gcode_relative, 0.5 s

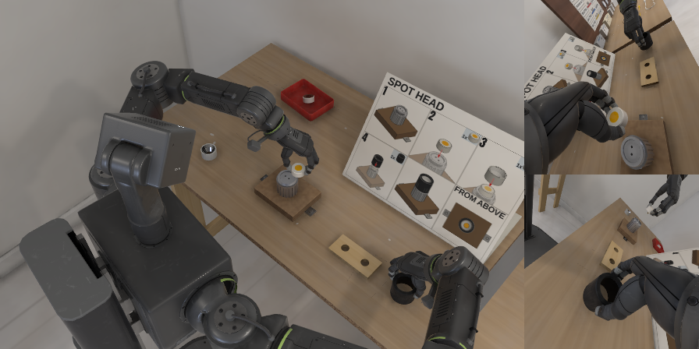R 474 -274 52, 0 0 -100, 0 100 0, 48, tips 13 8 104, 19 70 105, 6 69 105, -8 36 47, -18 35 43. L 463 75 150, 0 0 -100, -64 77 -1, 28, tips 12 -17 104, 20 -58 105, 5 -57 105, -8 -35 47, -18 -35 43. Base. Camera -114 -587 1156, 37 53 -76, 78 -62 -5

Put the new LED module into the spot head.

T1 G91 G1 X-0.1 Y0.3 Z0.1 A0.0 B0.0 C0.0 S33.3
T2 G91 G1 X0.6 Y31.1 Z-37.2 A0.0 B0.0 C0.0 S13.2
T2 M100 (index) -0.7 1.8 -0.9
T2 M100 (ring) 0.1 -1.2 -1.7
